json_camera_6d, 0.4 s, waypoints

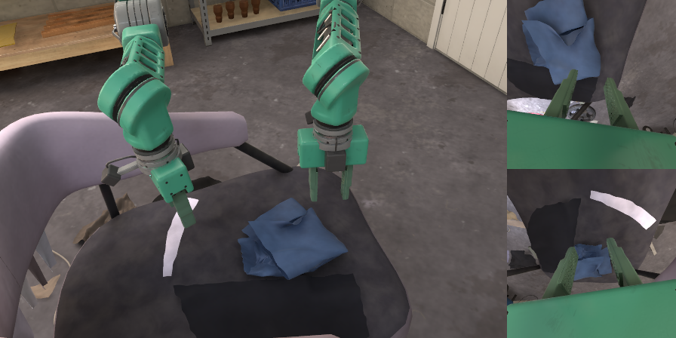R -125 77 763, 16 71 68, -51 -53 68, 50. L 140 50 803, 7 78 62, 100 -7 -2, 46. Base. Camera 1171, -7 -75 -65
{"right": {"position": [-0.125, 0.077, 0.763], "rotation": [-0.847, 0.453, -0.280, -0.509, -0.534, 0.675], "gripper": 0.050}, "left": {"position": [0.140, 0.050, 0.803], "rotation": [-0.022, -0.617, 0.787, 0.998, -0.066, -0.024], "gripper": 0.046}, "base": [0.000, 0.000, 0.000]}

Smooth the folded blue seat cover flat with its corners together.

{"right": {"position": [-0.126, 0.077, 0.763], "rotation": [-0.847, 0.453, -0.279, -0.509, -0.535, 0.675], "gripper": 0.050}, "left": {"position": [0.166, 0.097, 0.797], "rotation": [-0.069, -0.604, 0.794, 0.995, -0.095, 0.015], "gripper": 0.000}, "base": [0.000, 0.000, 0.000]}
